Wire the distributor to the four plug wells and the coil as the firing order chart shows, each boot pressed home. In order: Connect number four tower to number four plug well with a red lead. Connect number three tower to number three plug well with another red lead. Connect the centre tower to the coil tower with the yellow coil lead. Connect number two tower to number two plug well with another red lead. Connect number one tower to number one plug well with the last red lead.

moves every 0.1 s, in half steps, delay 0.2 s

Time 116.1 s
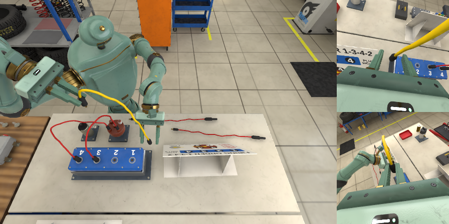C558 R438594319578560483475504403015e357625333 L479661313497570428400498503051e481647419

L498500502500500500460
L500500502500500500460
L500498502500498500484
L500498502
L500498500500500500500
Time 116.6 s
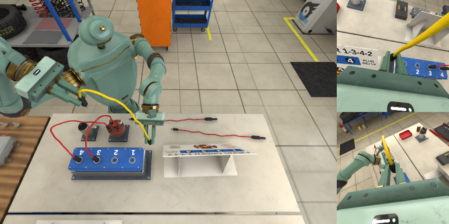C558 R438594319578560483475504403015e357625333 L479661313497570428400498503016e481647419

hold
hold
hold
L498496502
L498494502
hold
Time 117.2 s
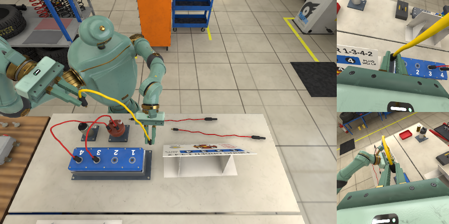C558 R438594319578560483475504403015e357625333 L479661313497570428400498502016e481647419

hold
hold
B496501500
B485503500
B471507500
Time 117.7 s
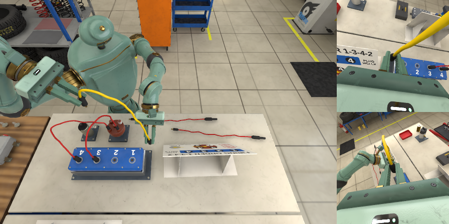C558 R438594319578560483475504403015e357625333 L479660313497570428400498502016e481646419

B458511500
B450513499
B448513499
B453512499
B462509499
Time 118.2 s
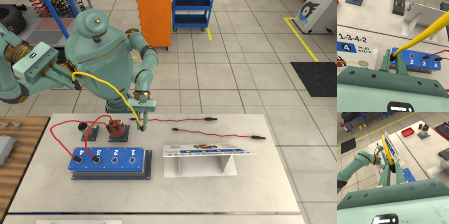C558 R427594337578560482475504403015e347625348 L467660331497570428400498503016e471646434

B475506500
hold
hold
hold
hold
